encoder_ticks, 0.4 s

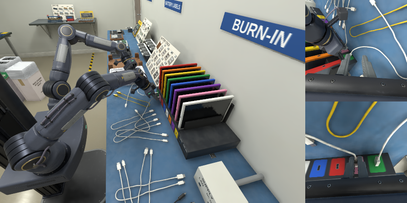R joints -28 65 16 61 -66 53 68, 643 115 33, 57 0 -82, 1 100 0, 7. L joints 49 28 46 90 4 52 14, 538 243 119, 35 -61 -71, -35 61 -71, 28. Torso joints 400. Base. Camera 432 -585 607, 20 74 -64, 97 -24 1
1728,2783,2228,2740,1301,2656,2821,7,2608,2365,2576,3072,2092,2639,2210,28,400,0,0,2048

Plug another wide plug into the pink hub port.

1732,2793,2229,2718,1301,2654,2806,5,2605,2367,2574,3068,2091,2640,2212,28,400,0,0,2048
